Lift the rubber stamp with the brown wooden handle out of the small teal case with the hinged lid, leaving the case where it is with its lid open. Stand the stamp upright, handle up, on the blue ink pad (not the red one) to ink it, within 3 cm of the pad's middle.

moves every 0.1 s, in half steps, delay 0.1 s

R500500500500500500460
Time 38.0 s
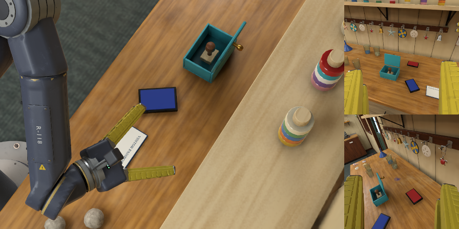C569 R490765340580527553544534417110e435694375 L414758447594519473475487404110e325789530

R490506500503496508460
R475518498506488519460
R467524496509484529500
R467526496510484535460
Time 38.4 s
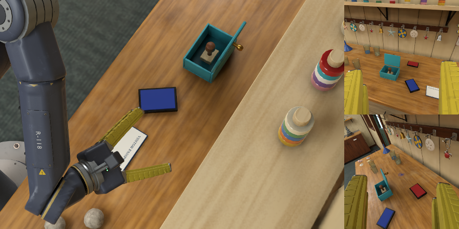C569 R485768340573534559545542421089e435692370 L414758447594519473475487404110e325789530

R473526499509486537460
R480528502509490537471
R489530504509494537500
R495528507507498539500
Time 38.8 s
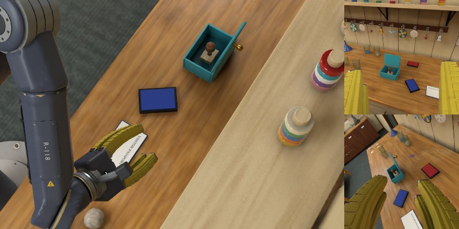C569 R481773340558546567537559428048e437693367 L414758447595519473475487404110e325789530

R504526509507504539500
R508526513505506538500
R515526514503510536500
R519526517503512536500
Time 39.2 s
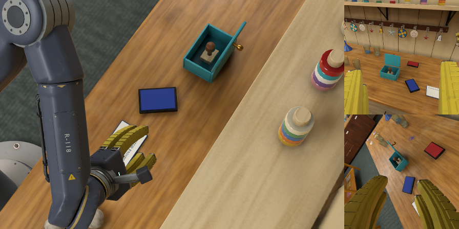C569 R482779342546558567515569430048e442701376 L414758447595519473475487404110e325789530

R524526522501514536500
R529526523498516535500
R534526528498518533500
R536526532496520531500
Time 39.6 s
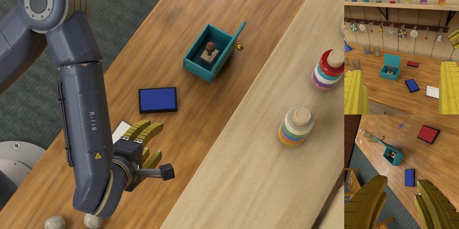C569 R488784347536569562489570429048e446715389 L414758447595519473475487404110e325789530

R539528536493520530500
R542530541491520530500e507602572
R544532551489522528500
R548536560484522525500
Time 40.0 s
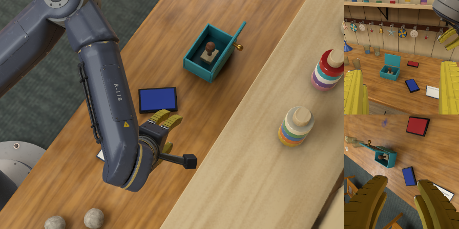C569 R497790356528580553463560429048e447736404 L414758447595519473475487404110e325789530

R546538573481522520500e475614574
R546542585478520514500e465622574
R540542594474514505500
R533544600471508497500
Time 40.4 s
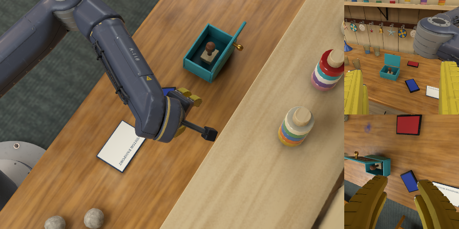C569 R506798370524590538448544427048e443754415 L414758447595519473475487404110e325789530

R525542601470504491500
R519540602469500487500
R515538603470496483500e442646519
R511538604470494481500e448640504
